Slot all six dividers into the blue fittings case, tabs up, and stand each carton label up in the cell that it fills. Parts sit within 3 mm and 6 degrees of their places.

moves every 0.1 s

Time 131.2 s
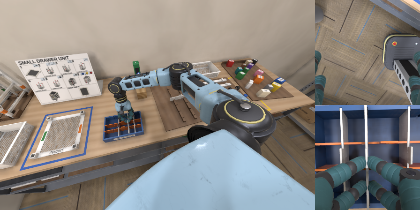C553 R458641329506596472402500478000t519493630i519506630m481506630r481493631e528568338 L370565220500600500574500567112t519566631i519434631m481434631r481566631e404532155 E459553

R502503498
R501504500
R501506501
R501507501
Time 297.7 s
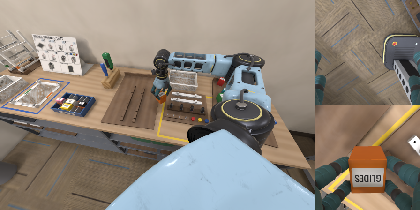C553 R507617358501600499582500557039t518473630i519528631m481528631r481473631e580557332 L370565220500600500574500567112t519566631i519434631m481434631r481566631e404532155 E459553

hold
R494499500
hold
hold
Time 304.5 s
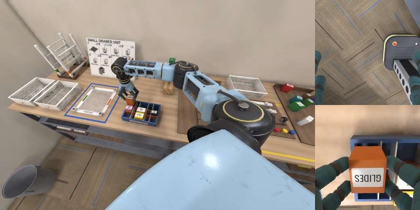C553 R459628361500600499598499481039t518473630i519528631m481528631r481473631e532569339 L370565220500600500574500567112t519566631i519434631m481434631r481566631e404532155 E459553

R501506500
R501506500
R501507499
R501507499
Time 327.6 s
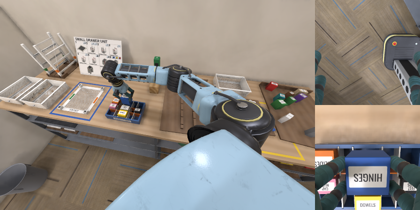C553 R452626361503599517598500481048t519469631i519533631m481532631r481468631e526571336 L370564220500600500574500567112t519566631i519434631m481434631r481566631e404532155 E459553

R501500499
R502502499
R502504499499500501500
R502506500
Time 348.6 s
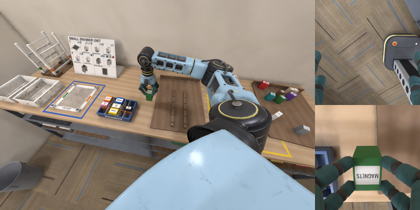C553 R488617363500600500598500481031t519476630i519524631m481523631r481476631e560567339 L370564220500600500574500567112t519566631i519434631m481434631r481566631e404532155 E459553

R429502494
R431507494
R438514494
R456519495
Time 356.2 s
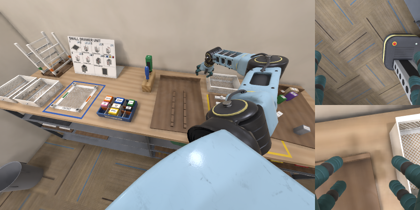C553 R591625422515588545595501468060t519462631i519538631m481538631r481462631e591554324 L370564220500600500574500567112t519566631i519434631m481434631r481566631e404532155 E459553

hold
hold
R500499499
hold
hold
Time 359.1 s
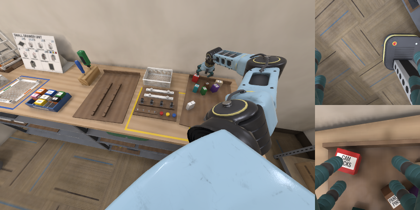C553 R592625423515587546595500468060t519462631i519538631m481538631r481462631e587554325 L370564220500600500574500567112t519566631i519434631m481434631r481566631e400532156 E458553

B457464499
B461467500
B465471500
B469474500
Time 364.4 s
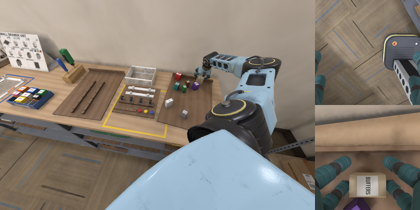C553 R588629422514587547596500471039t519472631i519527631m481531632r481468631e589556325 L370564220500600500574500567112t519566631i519434631m481434631r481566631e404532155 E459553

R468444487500487500500i500502500m500494499r500506500
R448454479500479500500m500494499
R432472473500472500500m500493498r500507499
R423486471499468500500
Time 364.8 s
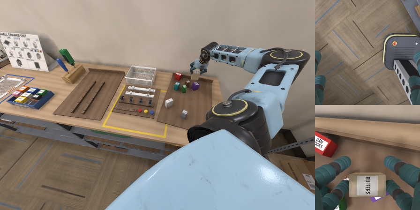C553 R571615416503587549600499495040t519472631i519528631m481531631r481469632e595548320 L370564220500600500574500567112t519566631i519434631m481434631r481566631e404532155 E459553

R420495470499467501500m500492499r500508499
R419498469499467501500m500492499
R418499469499467501500r500509498
R418500469499466501500m500491498r500510498
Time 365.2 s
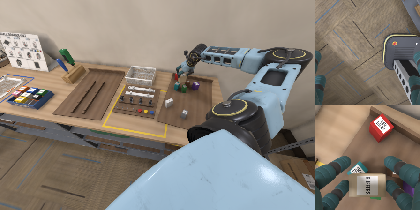C553 R543614406485587546595499533040t519472631i519528631m481531631r481469632e595547320 L370564220500600500574500567112t519566631i519434631m481434631r481566631e404532155 E459553

R418499469500466501500
R418500469500466501500m500490498r500510498
R418499469500466501500r500511498
R418499470499466501500m500489498
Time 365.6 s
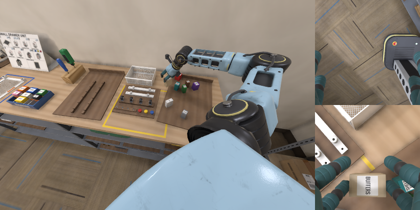C553 R516614396468588537575499566040t519472631i519528631m481531631r481469632e591552324 L370564220500600500574500567112t519566631i519434631m481434631r481566631e404532155 E459553

R418499470499467501500e467527524
R418499470500467501500m500488498r500512497
R419499471500467501500
R421499471500468501500m500487498r500513497
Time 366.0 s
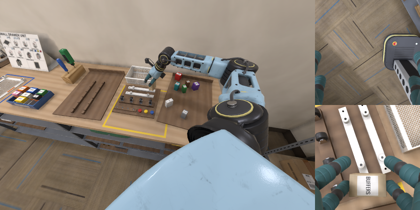C553 R491615387458588523548500588040t519472631i519528631m481531631r481470631e579562332 L370564220500600500574500567112t519566631i519434631m481434631r481566631e404532155 E459553

R431499474500472501500
R446499479500478501500m500486497r500513497
R465499486500485501500
R482499492m500485497r500514497
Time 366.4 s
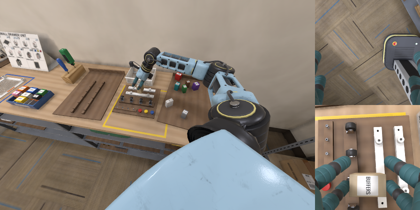C553 R471615379453588510521500598040t519472631i519528631m481531631r481470631e565568337 L370564220500600500574500567112t519566631i519434631m481434631r481566631e404532155 E459553

hold
Rr500515497
Rm500484496
hold
Rm500483496r500516496
hold
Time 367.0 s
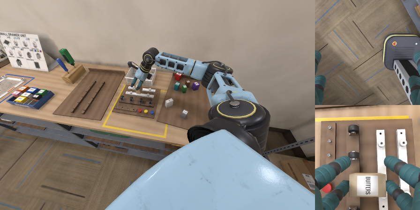C553 R469615378452587509519500598040t519472631i519528631m481530631r481470631e563568337 L370564220500600500574500567112t519566631i519434631m481434631r481566631e404532155 E459553

R502499500m500483496
Rm500482496r500517496
hold
Rr500518496
R501499500m500481496
hold
Rr500519495
Rm500480495
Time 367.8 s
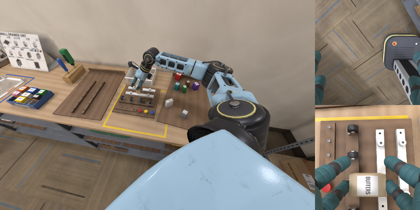C553 R469615378452587509519500598040t519472631i519528631m481530631r481470631e563568337 L370564220500600500574500567112t519566631i519434631m481434631r481566631e404532155 E459553

B503502500
Rr500520495 B508506500
Rm500479495 B514511500
B519516500
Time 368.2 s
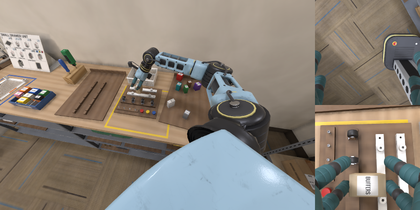C553 R468615379452587509519501598040t519472631i519528631m481530631r481470631e563569337 L370564220500600500574500567112t519566631i519434631m481434631r481566631e404532155 E458553

R498500499r500521494 B525521500
Rm500478494 B530525500
B535528500
Rr500522494 B539531500
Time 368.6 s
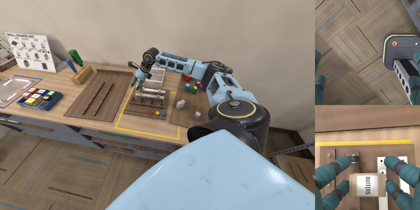C553 R469615379452587509519500598040t519472631i519528631m481530631r481470631e565569337 L370564220500600500574500567112t519566631i519434631m481434631r481566631e406532155 E459553

B543535500
Rm500477494 B546538500
Rr500523494 B549540500
Rm500477493 B552542500
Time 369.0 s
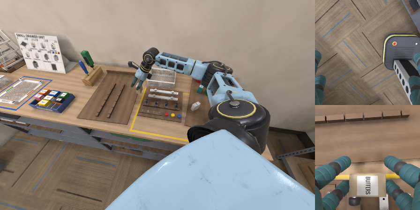C553 R469615379452587509519500598040t519472631i519528631m481530631r481470631e566569337 L370564220500600500574500567112t519566631i519434631m481434631r481566631e407532155 E459553

Rm500476493 B554544500
Rr500524493 B555545500
B556546500
B557546500
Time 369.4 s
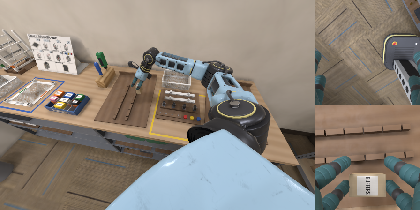C553 R469615378452587509519500598040t519472631i519528631m481530631r481470631e567568337 L370564220500600500574500567112t519566631i519434631m481434631r481566631e408532154 E459553

Rm500475493r500525493 B556545500
B555544500
Rm500475492 B553543500
Rm500474492 B551542500
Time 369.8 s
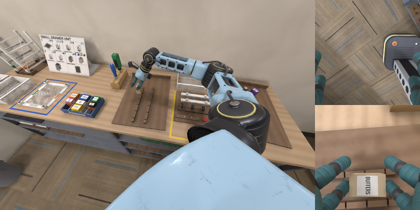C553 R469615378452587509519500598040t519472631i519528631m481530631r481470631e567568337 L370564220500600500574500567112t519566631i519434631m481434631r481566631e408532154 E459553

Rr500526492 B548540500
B545537500
Rr500527492 B542533500
Rm500473492 B538530500
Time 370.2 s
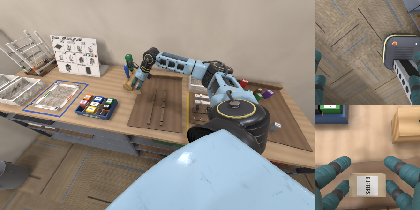C553 R469615378452587509519500598040t519472631i519528631m481530631r481470631e567568337 L371564220501600500574499567112t519566631i519434631m481434631r481566631e407532155 E459553

B533527500
Rm500473491 B528523500
Rr500528491 B522518500
B517514500
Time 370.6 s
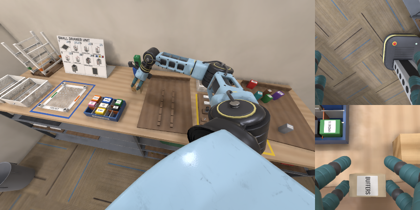C553 R470615378452587509519500598040t519472631i519528631m481530631r481470631e566568337 L371565220501600500574499567112t519566631i519434631m481434631r481566631e406532155 E459553

Rm500472491 B512509500
Rr500529491 B506505500
hold
hold
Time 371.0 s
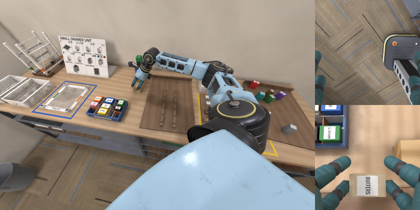C553 R469615378452587509519500598040t519472631i519528631m481530631r481470631e564568337 L371564220500600500574500567112t519566631i519434631m481434631r481566631e405532155 E459553

Rm500471490
Rr500530490
hold
hold
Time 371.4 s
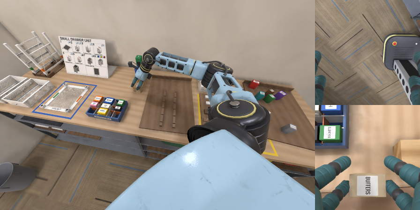C553 R469615378452587509519501598040t519472631i519528631m481530631r481470631e563568337 L370564220500600500574500567112t519566631i519434631m481434631r481566631e404532155 E459553

Rm500470490r500531490
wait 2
Rm500470489
Rm500469489r500531489
Rr500532489
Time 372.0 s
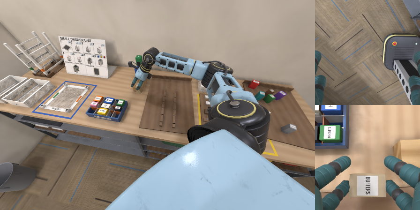C553 R469615378452587509519500598040t519472631i519528631m481530631r481470631e563568337 L370564220500600500574500567112t519566631i519434631m481434631r481566631e404532155 E459553

hold
R495499497
R485499493
R468499487m500468488
R451498481r500533488
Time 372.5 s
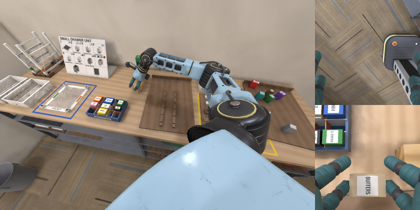C553 R464615377452587509519501598040t519472631i519528631m481530631r481470631e559569338 L370564220500600500574500567112t519566631i519434631m481434631r481566631e404532155 E459553

R438499477
R431500474m500467488
R431504473r500534488
R434509473
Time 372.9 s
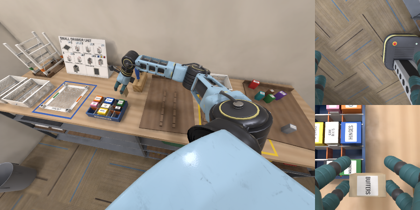C553 R446615370452588508519501598041t519472631i519528631m481530631r481470631e541572339 L370564220500600500574500567112t519566631i519434631m481434631r481566631e404532155 E459553

R448515478
R466519485m500466487
R483517493r500534487
R494510497r500535487
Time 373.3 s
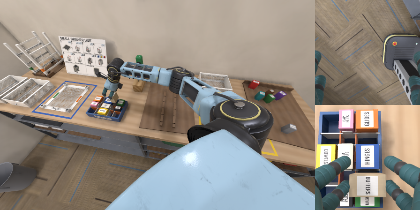C553 R429620363453588508519501598041t519472631i519528631m481530631r481470631e528574336 L371564220500600500574500567112t519566631i519434631m481434631r481566631e405532155 E459553

hold
hold
Rm500465486
hold
R502500500t500497500i500503500m500468488r500533488
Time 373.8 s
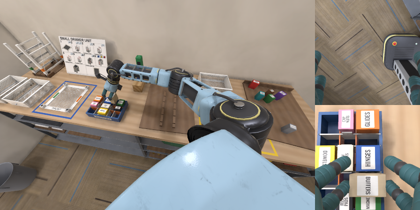C553 R428622363452587509519500598041t519472631i519529631m481530631r481470631e528575336 L370564220500600500574500567112t519566631i519434631m481434631r481566631e404532155 E459553

R503502500r500532488
R504504499500500501500t500497500
R503505499m500469488
R503506499
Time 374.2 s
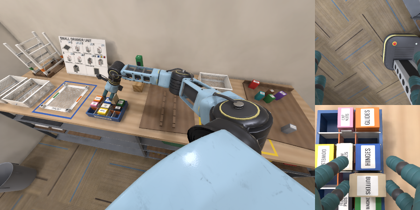C553 R428623363452587509519500598046t519469631i519531631m481530631r481470631e529575336 L370564220500600500574500567112t519566631i519434631m481434631r481566631e404532155 E459553

R502506500r500531488
R502507500
R501506500m500470488
R501506499
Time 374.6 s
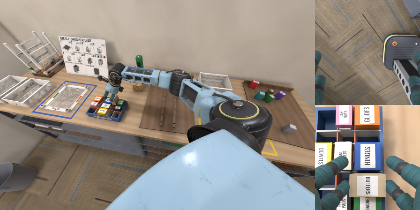C553 R428626363451587509519501598046t519469631i519531631m481530631r481470631e529576335 L370564220500600500574500567112t519566631i519434631m481434631r481566631e404532155 E459553

R501506499r500530488
R502507499m500470489r500530489
R502507500m500471489r500529489
R502507500
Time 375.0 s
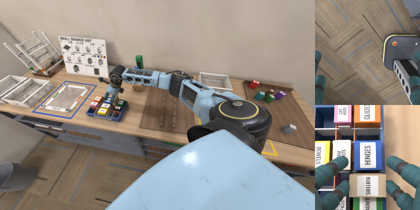C553 R428629363452587509519501598046t519469631i519531631m481530631r481470631e529577335 L370564220500600500574500567112t519566631i519434631m481434631r481566631e404532155 E459553

R501507500
R501506499m500471490r500528490
R501506499
R501506500
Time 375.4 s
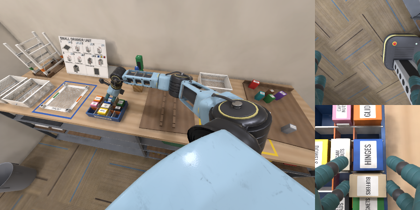C553 R428631363451587509519501598046t519469631i519531631m481530631r481470631e528578335 L370564220500600500574500567112t519566631i519434631m481434631r481566631e404532155 E459553

R502506500m500472490r500527490
R502507500
R502507500m500472491r500527491
R501507500
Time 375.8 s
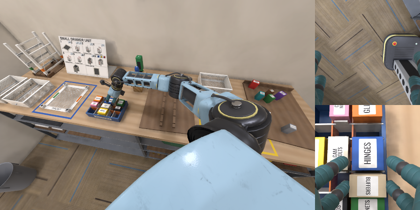C553 R428634363451587509519501598046t519469631i519531631m481530631r481470631e528579334 L370564220500600500574500567112t519566631i519434631m481434631r481566631e404532155 E459553

R501506500m500473491r500526491
R501506499
R501506499
R501506499m500473492r500525492
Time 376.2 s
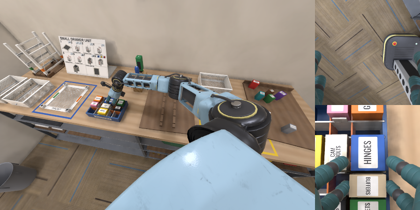C553 R428636363452587509519501598046t519469631i519531631m481530631r481470631e528580334 L370564220500600500574500567112t519566631i519434631m481434631r481566631e404532155 E459553

R502505500
Rm500474492
hold
hold
Rt500495500i500505500m500478494r500520494
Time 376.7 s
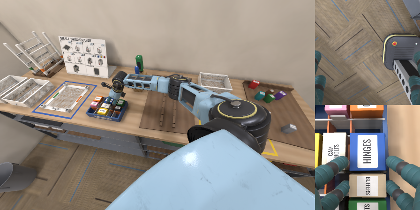C553 R428637363451587509519501598046t519469631i519531631m481530631r481470631e528580333 L370564220500600500574500567112t519566631i519434631m481434631r481566631e404532155 E459553

Rt500489500i500511500m500486497r500513497
Rt500490500m500488498r500510497
Rm500490498r500509498
Rm500492499r500507498
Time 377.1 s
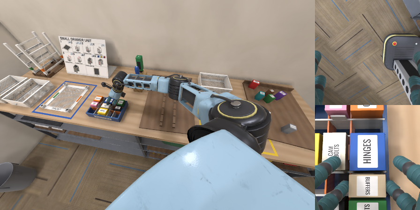C553 R429637363451587509519501598065t519459631i519540631m481530631r481469631e528580333 L370564220500600500574500567112t519566631i519434631m481434631r481566631e404532155 E459553

Rm500495499r500505499
Rm500497499r500503499
Rm500499500r500501500
Rm500501500r500499500
Rm500503500r500498500
Rm500505500r500496500
Rm500507500r500495500
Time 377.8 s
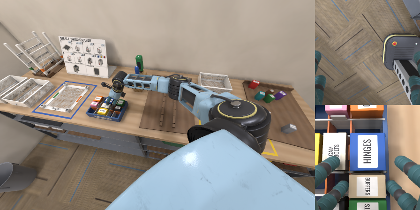C553 R428637363451587509519501598067t519458631i519542631m481533631r481466630e528580333 L370564220500600500574500567112t519566631i519434631m481434631r481566631e404532155 E459553

Rm500508500r500493500
Rr500494500
Rm500504500
hold
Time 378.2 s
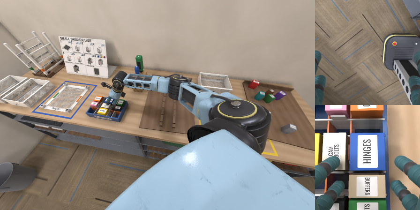C553 R428637363451587509519501598067t519458631i519542631m481541631r481459630e528580333 L370564220500600500574500567112t519566631i519434631m481434631r481566631e404532155 E459553

hold
Rm500501500
hold
hold
R501499500
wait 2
R501498499
R501496499
R502487500
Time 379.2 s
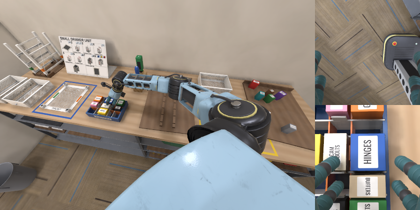C553 R428637363452587509519501598068t519458631i519542631m481541631r481459630e527580333 L370564220500600500574500567112t519566631i519434631m481434631r481566631e404532155 E459553

R505477500
R524470500500504500500
R547469499500509500500
R569477499500514499500
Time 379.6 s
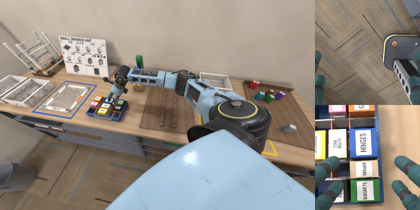C553 R438627363452587513525500597068t519458631i519542631m481542631r481459630e536577336 L371564220501600500574499567112t519566631i519434631m481434631r481566631e405532155 E459553

R581487499499516498500
R586495499499517498500
R587498498498518498500
R587500498498518498500
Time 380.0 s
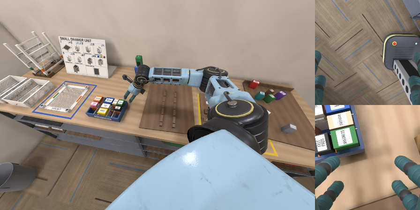C553 R462625363456587521542500591068t519458631i519542631m481542631r481459630e561573337 L370564220500600500574500567112t519566631i519434631m481434631r481566631e404532155 E459553

R587500498498518497500
R587500498498518497500
R587500498498518497500
R587501498498518498500
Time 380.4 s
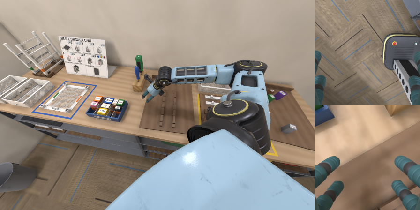C553 R494625363464588529562500578068t519458631i519542631m481542631r481459630e584561329 L370564220500600500574500567112t519566631i519434631m481434631r481566631e404532155 E459553

R587501498498518498500
R587501498498518498500
R586500499498518498500
R585500499498518498500e523452456
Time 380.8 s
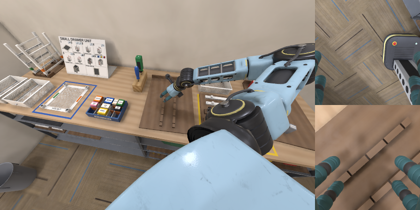C553 R523625363471589534577500564068t519458631i519542631m481542631r481459630e598542316 L370564220500600500574500567112t519566631i519434631m481434631r481566631e404532155 E459553

R582500499498517498500e517459458
R568500499498514499500
R552500499499511499500
R531500499
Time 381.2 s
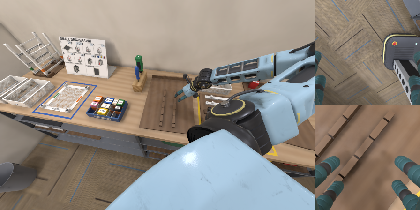C553 R545625364478590537586500551068t519458631i519542631m481542631r481459630e603530304 L370564220500600500574500567112t519566631i519434631m481434631r481566631e404532156 E459553

R515500499
hold
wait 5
R500500499
hold
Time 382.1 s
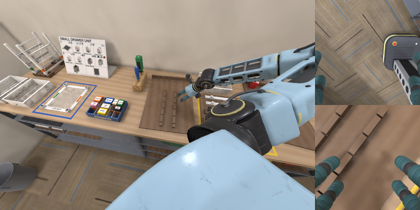C553 R547625363479590537587500550068t519458631i519542631m481542631r481459630e603529302 L370564220500600500574500567112t519566631i519434631m481434631r481566631e404532155 E459553

hold
hold
B497498500
B492493500
B485488500
